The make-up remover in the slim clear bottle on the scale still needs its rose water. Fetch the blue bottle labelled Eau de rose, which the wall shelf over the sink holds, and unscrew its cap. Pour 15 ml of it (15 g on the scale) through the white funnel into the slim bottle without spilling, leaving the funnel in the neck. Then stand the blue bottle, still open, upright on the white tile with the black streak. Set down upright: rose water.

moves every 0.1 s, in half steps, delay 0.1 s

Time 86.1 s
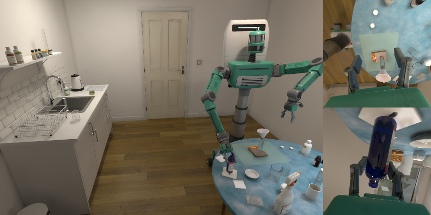C523 R624721519505542410600500506046e602635622 L754669585500600500523500403080e815568623

R503506503
R503500503
hold
hold
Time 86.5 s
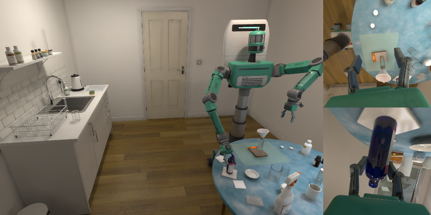C523 R624723519505542410600500506046e603636622 L754669586500600500523500403080e815568623

R503500503500500500540
R503500503500500500540
R503500503500500500540
R503500503500500500540
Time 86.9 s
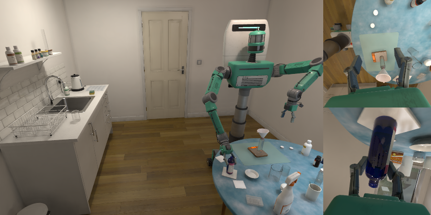C523 R624723519505542410600500505048e603636622 L754669585500600500523500403080e815568623

R503498503500500500535
hold
hold
hold
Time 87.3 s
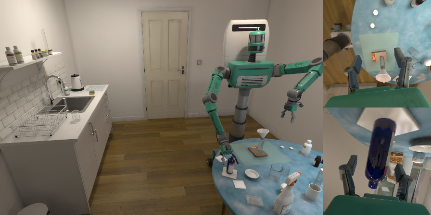C523 R624723519505543410600500505090e603636622 L754669585500600500523500403080e815568623

R503490510
R501482525
R498466546
R497450571
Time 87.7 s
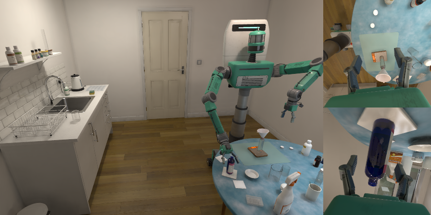C523 R624722523505543410600500505090e597632623 L754669585500600500523500403080e815568623

R497442588
R497440594e426454539
R499448581
R499462556
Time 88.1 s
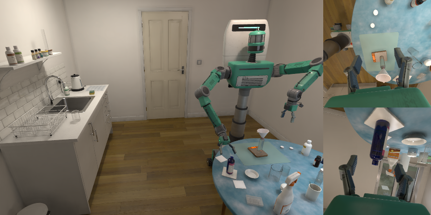C523 R623711541505543410600500505090e582621630 L754669585500600500523500403080e815568623

R502476531
R502488514
hold
hold
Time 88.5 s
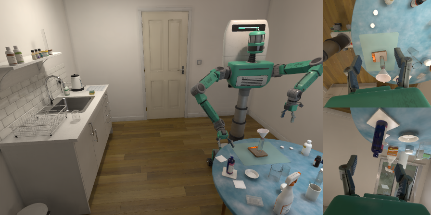C523 R623707546505543410600500505090e579619632 L754669585500600500523500403080e815568623

hold
hold
R502496501
R504496501
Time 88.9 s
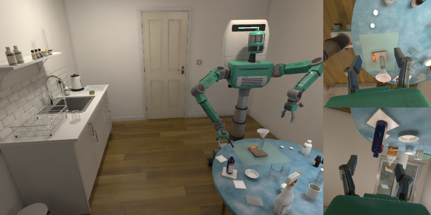C523 R623707546505543410600500505090e579619632 L754669585500600500523500403080e815568623

hold
hold
hold
hold
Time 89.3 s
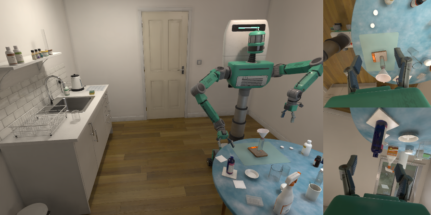C523 R623707546505543410600500505090e579619632 L754669585500600500523500403080e815568623

hold
hold
hold
hold
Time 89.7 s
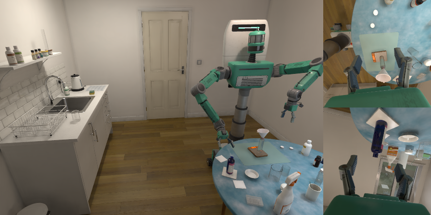C523 R623707546505543410600500505090e579619632 L754669585500600500523500403080e815568623

hold
hold
hold
hold
